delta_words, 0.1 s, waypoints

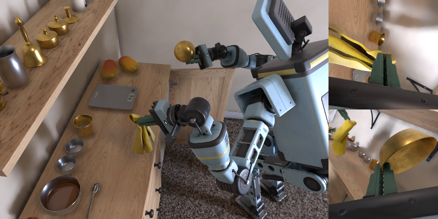R 111 694 1017, -78 -17 -60, -33 -70 64, 4. L -78 652 596, -83 49 26, -46 -87 15, 3. Camera 1687, 0 71 71, 100 0 0

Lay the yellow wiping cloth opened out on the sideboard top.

R right 1 tipaway 0 close 4 L left 15 down 25 near 10 tipright 1 close 3
